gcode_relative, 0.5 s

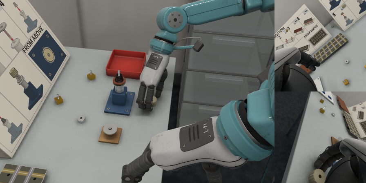R 420 -262 14, 0 0 -100, 49 87 0, 42, tips 15 16 124, 24 74 125, 7 74 125. L 387 135 228, 0 0 -100, -100 0 0, 96, tips 15 12 123, 21 -106 124, 4 -106 125. Base. Camera 427 378 614, 4 -75 -66, -100 -7 1

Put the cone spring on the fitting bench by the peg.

T1 G91 G1 X0.1 Y2.6 Z49.4 A-0.1 B0.0 C-14.1 S39.5
T1 M100 (thumb) -0.2 3.2 0.3
